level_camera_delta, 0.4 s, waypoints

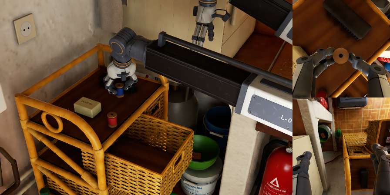R 201 526 1134, 0 100 0, -49 0 -87, 126, tips 0 -75 146, 12 74 147, -12 74 147. L -96 648 1045, -11 91 41, 97 0 26, 24, tips 0 21 145, 12 -21 146, -12 -19 146. Camera 1698, 0 55 83, 100 1 0

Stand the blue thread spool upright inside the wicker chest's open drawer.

R500500500500500500500 L540476460500514500485t500493498i500507498m500505499
